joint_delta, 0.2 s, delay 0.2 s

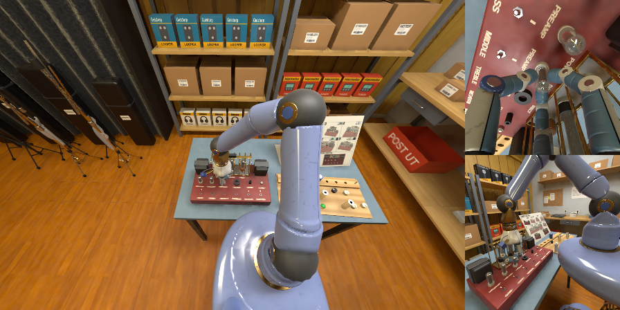R joints 4 37 41 120 -40 38 64, 403 199 100, 1 0 -100, 100 0 1, 16, tips 0 -16 146, 14 8 146, -15 8 147. Torso joints 595. Base. Head 0 52. Camera 15 151 792, 61 0 -79, 0 -100 0

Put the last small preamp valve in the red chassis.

R509488512499514512489506t500497499i503502499m497502499 B500500500
